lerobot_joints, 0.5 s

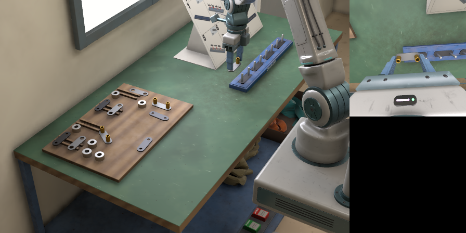R joints 26 29 -9 106 5 46 -38, 473 -265 101, -1 0 -100, 1 -100 0, 63. Torso joints 494. Base. Camera -254 1257 1058, 44 -69 -58, -85 -53 -2
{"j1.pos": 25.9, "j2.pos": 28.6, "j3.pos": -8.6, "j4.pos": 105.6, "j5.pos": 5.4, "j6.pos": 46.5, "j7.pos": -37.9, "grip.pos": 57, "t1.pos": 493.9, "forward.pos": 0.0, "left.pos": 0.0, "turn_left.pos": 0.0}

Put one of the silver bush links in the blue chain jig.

{"j1.pos": 35.3, "j2.pos": 33.5, "j3.pos": -9.0, "j4.pos": 99.4, "j5.pos": 6.2, "j6.pos": 47.8, "j7.pos": -47.7, "grip.pos": 48, "t1.pos": 494.0, "forward.pos": 0.1, "left.pos": 0.0, "turn_left.pos": 0.0}
